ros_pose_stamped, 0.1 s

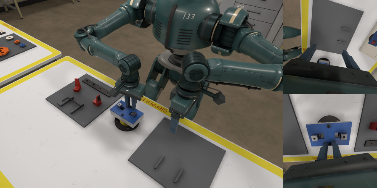R 402 -4 879, -1 0 -100, 16 -99 0, 16. L 429 225 982, 1 0 -100, 100 0 1, 85. Base. Camera 825 345 1459, -60 -42 -68, -59 80 3
right_pose: {position: {x: 0.4019, y: -0.0043, z: 0.8792}, orientation: {x: -0.997, y: -0.082, z: 0.004, w: 0.000}}
right_gripper: {position: 0.0165}
left_pose: {position: {x: 0.4293, y: 0.2254, z: 0.9821}, orientation: {x: 0.706, y: 0.708, z: 0.003, w: 0.002}}
left_gripper: {position: 0.0851}
base: {forward: 0.0000, left: 0.0000, turn_left: 0.000}

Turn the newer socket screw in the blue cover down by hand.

right_pose: {position: {x: 0.4024, y: -0.0051, z: 0.8792}, orientation: {x: -0.997, y: -0.081, z: 0.004, w: 0.000}}
right_gripper: {position: 0.0125}
left_pose: {position: {x: 0.4294, y: 0.2255, z: 0.9821}, orientation: {x: 0.706, y: 0.708, z: 0.003, w: 0.002}}
